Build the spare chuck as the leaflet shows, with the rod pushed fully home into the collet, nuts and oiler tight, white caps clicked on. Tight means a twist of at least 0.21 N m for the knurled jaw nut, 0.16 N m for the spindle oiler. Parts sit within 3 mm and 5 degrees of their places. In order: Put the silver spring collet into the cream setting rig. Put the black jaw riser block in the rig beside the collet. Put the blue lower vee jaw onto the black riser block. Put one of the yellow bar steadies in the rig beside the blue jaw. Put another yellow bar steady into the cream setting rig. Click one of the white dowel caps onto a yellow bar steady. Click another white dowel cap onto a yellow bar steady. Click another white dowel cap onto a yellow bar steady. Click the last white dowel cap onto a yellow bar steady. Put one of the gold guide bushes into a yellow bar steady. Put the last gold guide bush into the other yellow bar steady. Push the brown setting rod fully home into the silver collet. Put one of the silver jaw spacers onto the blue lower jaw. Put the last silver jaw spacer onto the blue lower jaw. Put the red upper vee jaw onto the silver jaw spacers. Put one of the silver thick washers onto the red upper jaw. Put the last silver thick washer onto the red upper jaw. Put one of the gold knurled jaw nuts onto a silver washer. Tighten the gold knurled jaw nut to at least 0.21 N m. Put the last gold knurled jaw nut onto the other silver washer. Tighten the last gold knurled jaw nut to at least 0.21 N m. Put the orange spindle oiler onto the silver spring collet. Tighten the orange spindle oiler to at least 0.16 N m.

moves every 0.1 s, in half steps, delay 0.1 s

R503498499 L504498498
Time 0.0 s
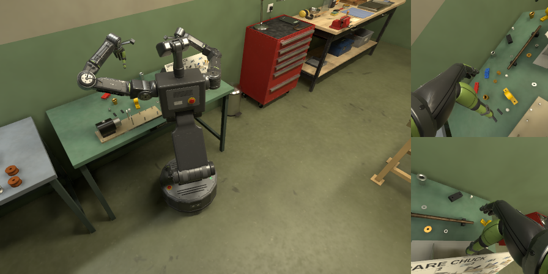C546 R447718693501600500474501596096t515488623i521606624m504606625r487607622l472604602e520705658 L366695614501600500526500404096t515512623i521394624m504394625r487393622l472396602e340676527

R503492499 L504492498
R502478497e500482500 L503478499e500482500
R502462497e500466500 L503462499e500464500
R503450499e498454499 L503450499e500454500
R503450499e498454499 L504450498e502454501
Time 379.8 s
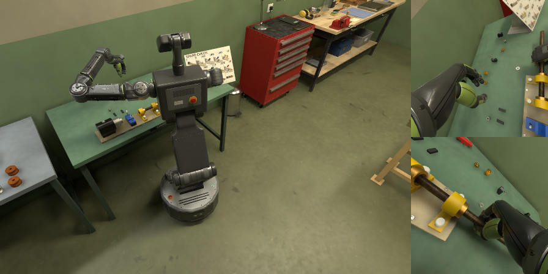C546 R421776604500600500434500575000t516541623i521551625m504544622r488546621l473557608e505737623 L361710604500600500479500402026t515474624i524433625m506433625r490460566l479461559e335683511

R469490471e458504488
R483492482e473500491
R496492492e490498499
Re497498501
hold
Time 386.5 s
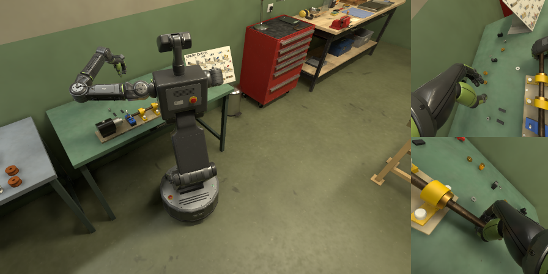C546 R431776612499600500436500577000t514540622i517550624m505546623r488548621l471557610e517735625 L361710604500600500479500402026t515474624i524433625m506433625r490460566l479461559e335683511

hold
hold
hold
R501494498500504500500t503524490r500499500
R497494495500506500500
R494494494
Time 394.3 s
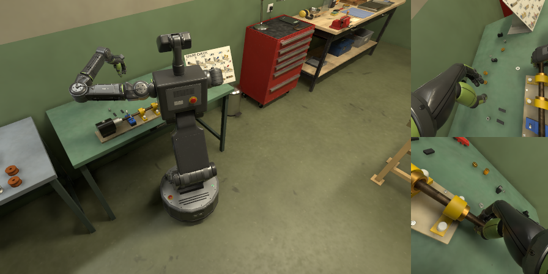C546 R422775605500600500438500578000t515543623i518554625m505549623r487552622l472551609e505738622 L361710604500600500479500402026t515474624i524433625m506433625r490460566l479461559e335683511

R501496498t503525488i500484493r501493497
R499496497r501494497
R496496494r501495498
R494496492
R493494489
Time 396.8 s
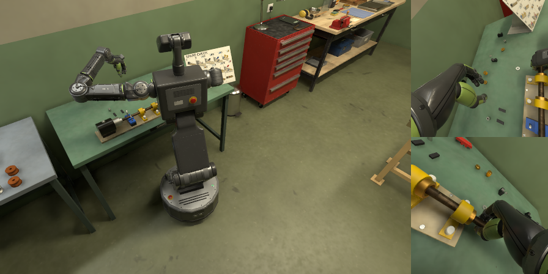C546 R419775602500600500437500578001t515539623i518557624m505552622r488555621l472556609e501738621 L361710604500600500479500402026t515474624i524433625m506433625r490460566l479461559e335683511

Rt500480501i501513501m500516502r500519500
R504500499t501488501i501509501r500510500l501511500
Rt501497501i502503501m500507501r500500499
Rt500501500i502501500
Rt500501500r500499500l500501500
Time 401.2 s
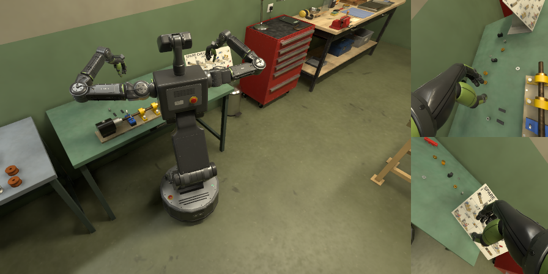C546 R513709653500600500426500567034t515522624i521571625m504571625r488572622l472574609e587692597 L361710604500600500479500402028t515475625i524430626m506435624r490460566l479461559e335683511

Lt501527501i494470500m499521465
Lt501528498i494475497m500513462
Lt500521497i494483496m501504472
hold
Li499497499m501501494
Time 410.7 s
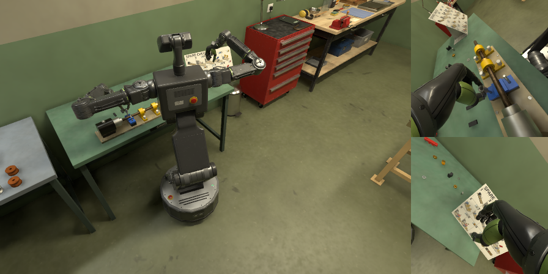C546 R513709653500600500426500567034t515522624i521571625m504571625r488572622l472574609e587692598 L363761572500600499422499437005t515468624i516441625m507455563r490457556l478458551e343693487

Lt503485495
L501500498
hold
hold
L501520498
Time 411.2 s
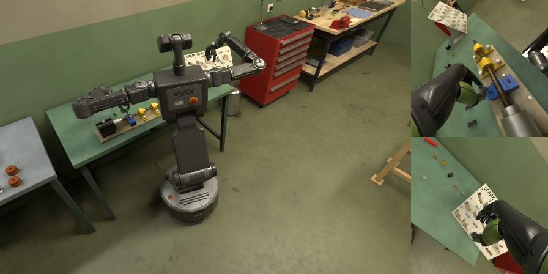C546 R513709653500600500426500567034t515522624i521571625m504571625r488572622l472574609e587692598 L363762572500600499422499437005t516468624i516441625m507455563r490457556l478458551e343693487

L501540498
L500536500
L500520500t501486496
L501508498
hold
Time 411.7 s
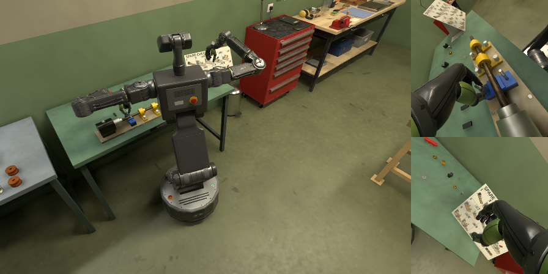C546 R513709653500600500426500567034t515522624i521571625m504571625r488572622l472574609e587692598 L363769572500600499422499437005t516468624i516441625m507455563r490457556l478458551e342693490

hold
Lt501489497i502511497
Lt500496499i500504499
Lt500501500i500499500
Lt500503500i500497500
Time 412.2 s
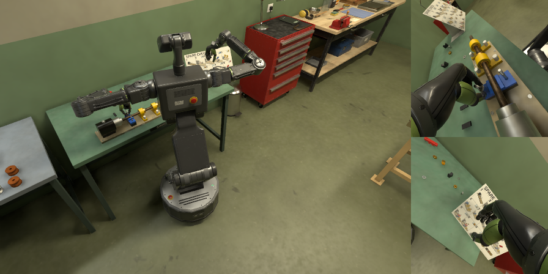C546 R513709653500600500426500567034t515522624i521571625m504571625r488572622l472574609e587692598 L363769571500600499422499437006t516468624i515440626m507455563r490457556l478458551e342693490

Lt500505500i499496500
Lt500506500i500494499m500501505r500502503l501502502
Lt500502500m500501504r500502506l501502505
Lt499500500i500498500m500501507r500501504l501502505
L500494500r500500502l500501502
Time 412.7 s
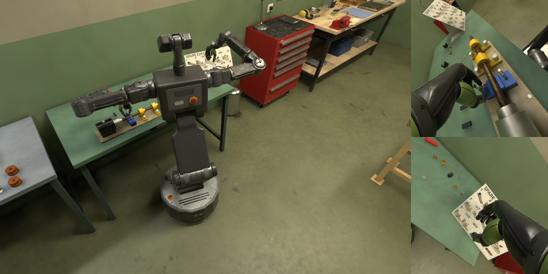C546 R513709653500600500426500567034t515522624i521571625m504571625r488572622l472574609e587692598 L363769571500600499422499437014t516474624i515433625m507456567r490459560l479460555e342693490

L501470498m499499504r500500502l500500502
L501446498m499500502l500500502
L501438498m500500502r500500502
L501446496m500500502r500500502l500500502e509506484
L501468498m500500502r500500502e505508491
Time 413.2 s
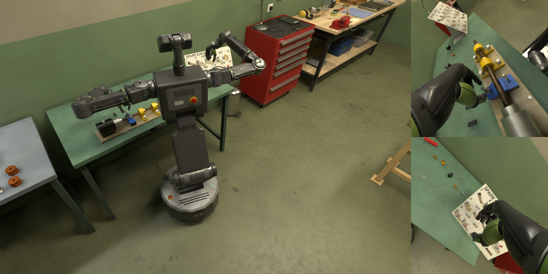C546 R513709653500600500426500567034t515522624i521571625m504571625r488572622l472574609e587692598 L363757571500600500422499437014t515473624i515433626m506457572r490459564l478461558e344693486

Lm500500502r500500502
L500498500l501500501
Lr500501501
hold
B504497502
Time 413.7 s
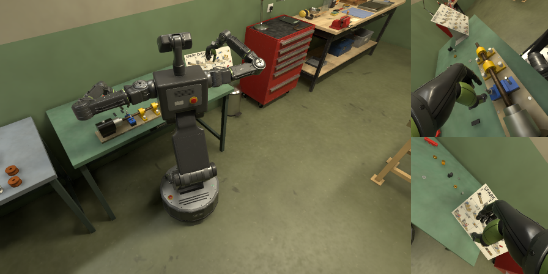C546 R513709653500600500426500567034t515522624i521571625m504571625r488572622l472574609e587692598 L363756571500600499422499437014t515473624i515433626m506457574r490460566l479461560e344693486

B508494504
B507494504
hold
hold
hold
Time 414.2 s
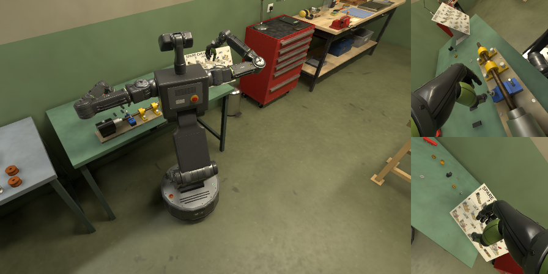C546 R513710657500600499425500566034t515522624i521571625m504571625r488572622l472574609e587692602 L364756574500600499423499436013t515473624i515433626m506457574r490460566l479461560e346693488

hold
hold
hold
hold
hold
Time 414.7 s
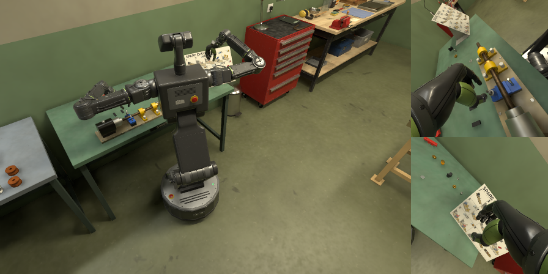C546 R513709656500600500425500566034t515522624i521571625m504571625r488572622l472574609e587692602 L364756573500600499423499436013t515473624i515433626m506457574r490460566l479461560e346693487

hold
hold
L517500525500496500500t500506500i500494500
L535500554500490500500
L545502572500486500500t500505500
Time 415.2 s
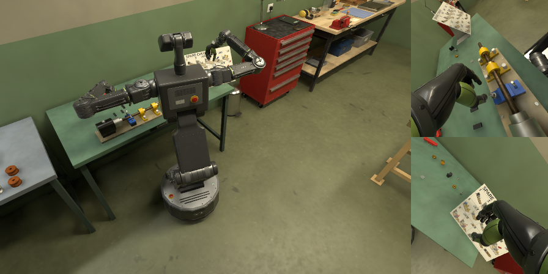C546 R513709656500600500425500567034t515522624i521571625m504571625r488572622l472574609e587692602 L367756579500600499425499434020t515477624i515429626m506457574r490460566l479461560e343693493

L552502583500484500500
L555500588502482501500
L555500588502482501500
L553500586502484501500
L553502586502482501500
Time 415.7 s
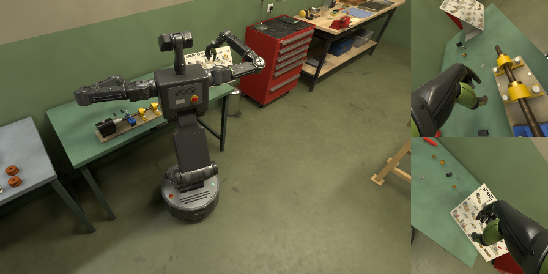C546 R513709656500600500425500567034t515522624i521571625m504571625r488572622l472574609e587692602 L383757605500600499437499422023t515479624i515427626m506457574r490460566l479461560e335692519

L553502586503482499500e495494610
L553502587503482499500e503490611
L551504587502482501500
L552506585502484501500
L553506586502484501500
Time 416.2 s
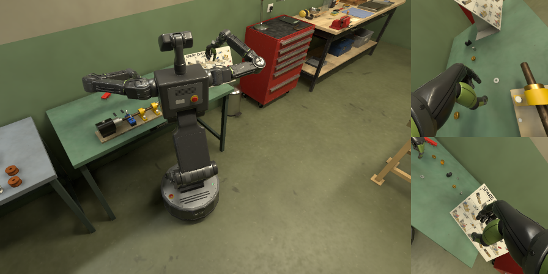C546 R513709656500600500425500566034t515522624i521571625m504571625r488572622l472574609e587692601 L397759627500600499449499414023t515479624i515427626m506457574r490460566l479461560e337691549

L552508585502482501500
L551510587502482501500
L551510587502482501500
L550512584502482501500
L550512584502484501500e560512579
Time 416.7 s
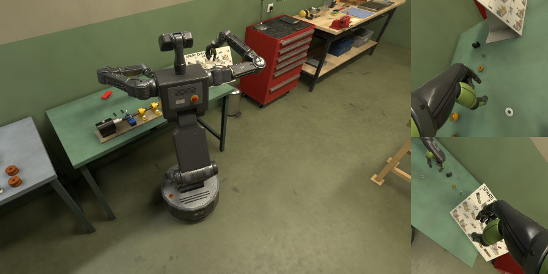C546 R513709656500600500425500567034t515522624i521571625m504571625r488572622l472574609e587692601 L412763651500600499463499407023t515479624i515427626m506457574r490460566l479461560e350695575

L549514586502484501500e569514578
L549514586502482501500e573518571
L548516584502482501500e582520570
L548516584502484501500
L548518584502484501500
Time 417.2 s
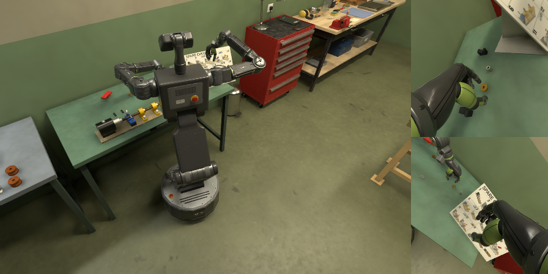C546 R513709656500600500425500566034t515522624i521571625m504571625r488572622l472574609e587693601 L426767675500600499478499403023t515479624i515427626m506457574r490460566l479461560e371700594

L547514581502484501500
L538512568500486500500
L527510551500488500500
L512504527
L500500506
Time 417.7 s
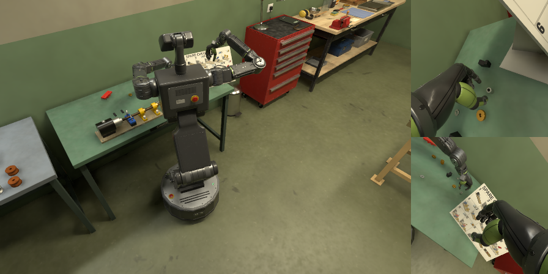C546 R513709656500600500425500566034t515522624i521571625m504571625r488572622l472574609e587693602 L437771692500600499488499401023t515479624i515427626m506457574r490460566l479461560e393705603

hold
hold
hold
hold
hold
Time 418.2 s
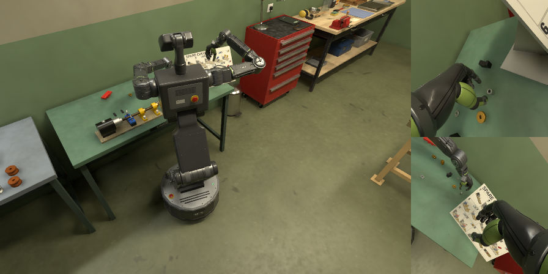C546 R513709656500600500425500566034t515522624i521571625m504571625r488572622l472574609e587693602 L436771692500600500489500401023t515479624i515427626m506457574r490460566l479461560e393705603

hold
L497496495
L496496494
L495496496
hold
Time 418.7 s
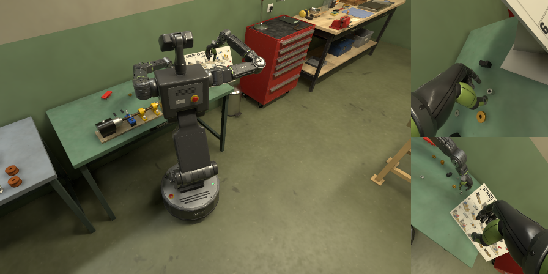C546 R513709656500600500425500567034t515522624i521571625m504571625r488572622l472574609e587693602 L436771691500600500489500401023t515479624i515427626m506457574r490460566l479461560e392704603

hold
hold
L501524496502500501500
L506552496
L504556495
L501544496
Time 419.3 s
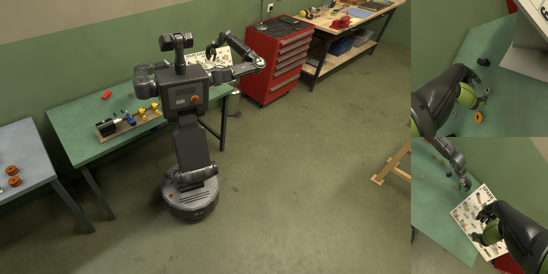C546 R513709656500600500425500567034t515522624i521571625m504571625r488572622l472574609e587693602 L437779691500600500488500401023t515479624i515427626m506457574r490460566l479461560e395710603

L499524497
hold
L499498496
Lt500494500i500506500
hold
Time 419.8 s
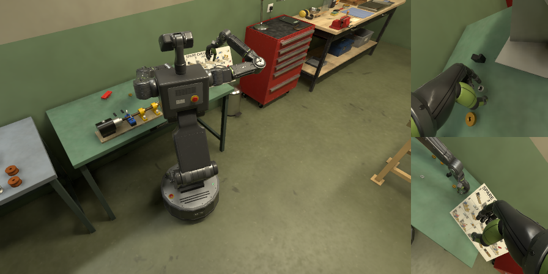C546 R513709656500600500425500566034t515522624i521571625m504571625r488572622l472574609e587693602 L437783691500600500488500401022t515479624i515427626m506457574r490460566l479461560e396712603

L499496497500498500500t500495500i500506500
Lt500496500i500506500
Lt500496500i500506500
Lt500496500i500507500
Lt500496500i501507500
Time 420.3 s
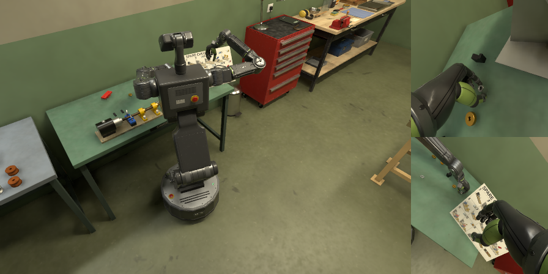C546 R513709656500600500425500566034t515522624i521571625m504571625r488572622l472574609e587693602 L437783691500600500489500401009t515471624i515438626m506457574r490460566l479461560e396712603

Lt500496500i501507500
Lt500497499i501505498
Lt501491497i501509496m500500498r500500498l500500498
Lt501485495i502513494m500500497r500500497l500500497
Lt501484495i502514495m500500497r500500497
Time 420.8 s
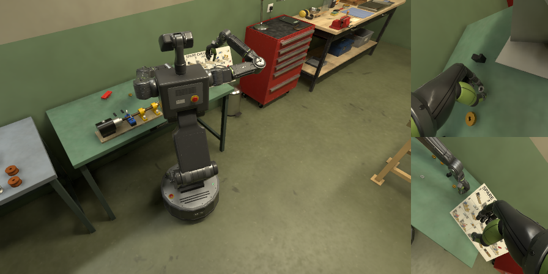C546 R513709656500600500425500566034t515522624i521571625m504571625r488572622l472574609e587693602 L437783691500600500489500401006t515470624i516442625m506456573r490460565l479461558e396712603

Lm500500497r500500497l501499497
Lm500500497r500500497
Lt502486496m500500497r500500497l501499498
Lt502488497i502512496m500500497r500500497l500500498
Lt501493498i501508497m500500497l500500498
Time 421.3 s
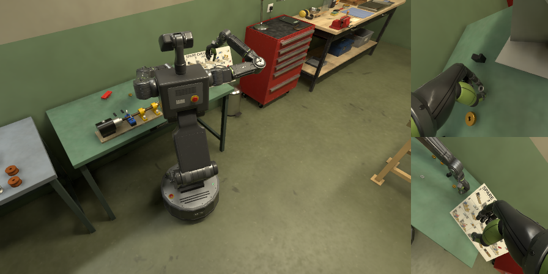C546 R513709656500600500425500566034t515522624i521571625m504571625r488572622l472574609e587693602 L437783691500600500489500401005t515469624i516441626m507456568r490460560l479460554e396712603

L499492496t501494498i501506498m500500497r500499498
L496466492500502500500l500499499
L491440482500504500500r499498499
L476442452500508500500t501492498i501507498
L462458420500512500500i501508498e401466469
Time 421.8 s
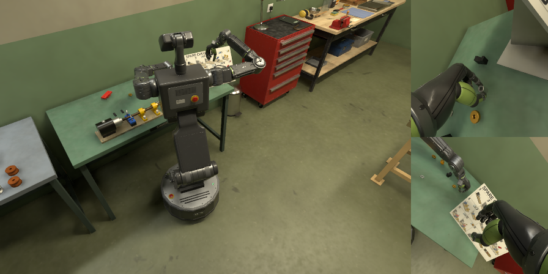C546 R513709656500600500425500566034t515522624i521571625m504571625r488572622l472574609e587693602 L436775688500600500487500401006t515470624i516441625m507456565r490458558l479459552e387706601

L454468406500514500500t501490498i501509497m500499499r500499499l500499499
L453474402500516500500t501489497i502511496m500499498
L455478401500518500500t501488497i502512496r500499499
L455478402498518499500t501486496i502513495
L455478402498516499500t501485496i502514495m500500499e426474433
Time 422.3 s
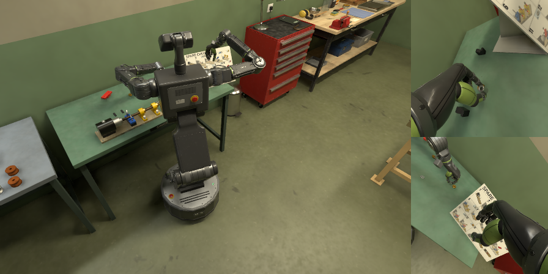C546 R513709656500600500425500566034t515522624i521571625m504571625r488572622l472574609e587692601 L424767663500600501473501404006t515469624i516442625m507455563r490457557l478458551e360700585

L455478402498516499500
L453480402498518499500r500500499
L453482402498518499500
L455482402497516501500
L455484402499516502500
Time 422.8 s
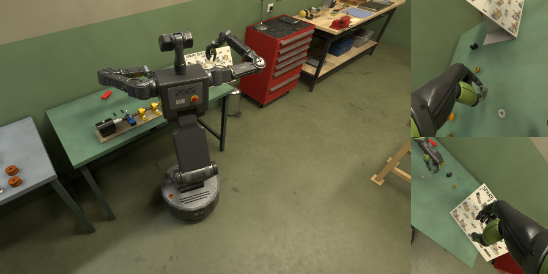C546 R513709656500600500425500567034t515522624i521571625m504571625r488572622l472574609e587693601 L411762637500600501458501409005t515469624i516442625m507455563r490457556l478458551e343695563

L454486400498518499500
L454486400498518499500e467480392
L453486402498518499500e476482389
L455488402498518499500e483490380
L455492401498516499500
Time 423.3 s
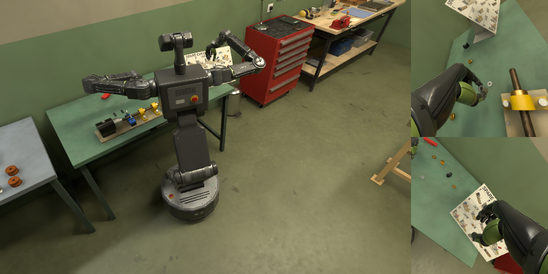C546 R513709656500600500425500566034t515522624i521571625m504571625r488572622l472574609e587692601 L398758611500600501445501417005t515469624i516442625m507455563r490457556l478458551e335691532

L454492400497516501500
L454492400497518501500
L455492402498518499500
L453492402498518499500
L453492402498518499500e555512379
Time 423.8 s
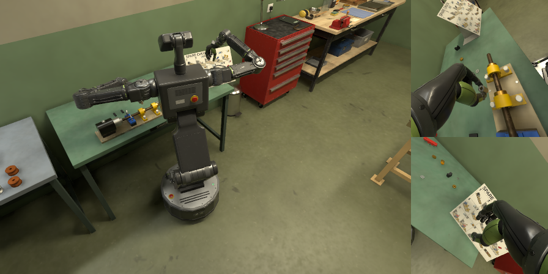C546 R513709656500600500425500566034t515522624i521571625m504571625r488572622l472574609e587692601 L384755582500600501431500427005t515469624i516442625m507455563r490457556l478458551e341692496

L455492402498518499500e563516388
L456492405500516500500
L462494420498514499500
L470496437498512499500
L482498466
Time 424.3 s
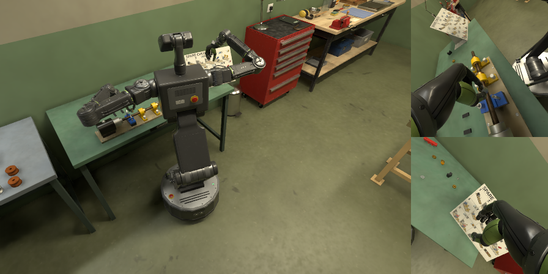C546 R513709656500600500425500566034t515522624i521571625m504571625r488572622l472574609e587692602 L374753559500600501422501437005t515469624i516442625m507455563r490457556l478458551e358695472

hold
Lt502488496i502512496
Lt501492498i501507498
L498498499t501494498i501506498m500500501
Lr500500501
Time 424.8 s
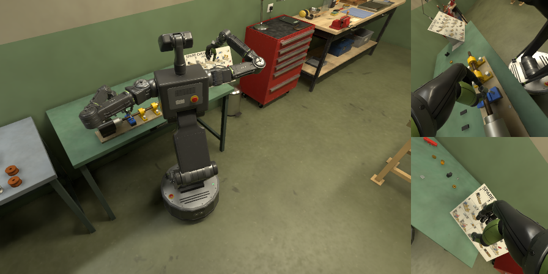C546 R513709656500600500425500566034t515522624i521571625m504571625r488572622l472574609e587692602 L373754558500600500422500438006t516469624i516441626m507455563r490457556l478458551e358695471

Lm500501502l500501501
Lr500500501
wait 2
L502500501
hold
L501500503
